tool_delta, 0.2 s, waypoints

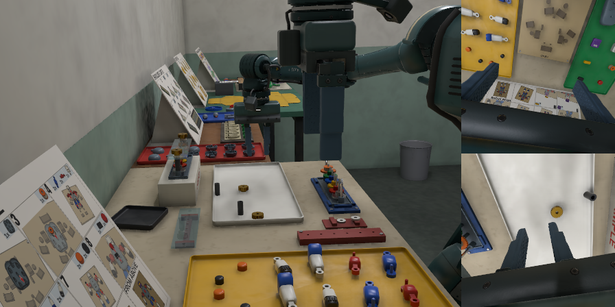R 57 314 1194, 0 100 0, -100 0 -3, 32. L 94 123 527, 0 100 0, -1 0 -100, 110. Base. Camera 429, -1 26 97, 100 4 0

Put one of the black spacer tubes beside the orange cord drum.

R505539501500499501500 L500500500 B500500500
